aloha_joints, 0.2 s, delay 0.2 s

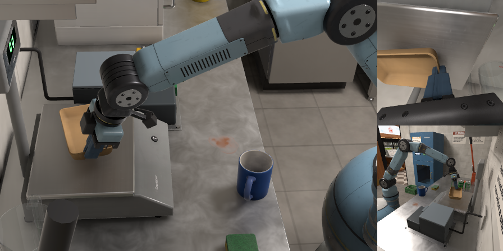R joints 33 33 -4 79 -12 50 0, 789 -506 161, 14 -35 -93, 51 83 -24, 2. Camera 1386 250 1032, -59 -49 -64, -65 76 3
[0.573, 0.579, -0.076, 1.374, -0.212, 0.867, -0.005, 0.02]

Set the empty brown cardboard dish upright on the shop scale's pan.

[0.559, 0.608, -0.091, 1.394, -0.231, 0.812, 0.016, 0.00]
